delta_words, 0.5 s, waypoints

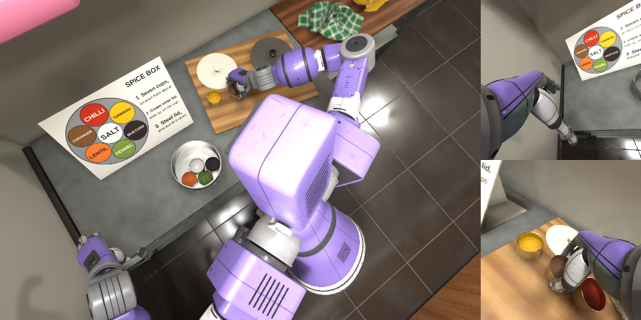R 28 1011 559, -12 99 -9, -61 0 79, 33, tips 15 13 124, 15 80 125, 6 43 69, -10 41 61. L -278 735 -42, 0 100 0, 84 0 -54, 96, tips 15 12 123, 21 -106 124, 4 -106 125, -13 -107 122. Base. Camera 1060, 5 97 25, 100 -5 0

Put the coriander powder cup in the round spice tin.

R up 6 close 15t501510499i501489499m500500494r500501496
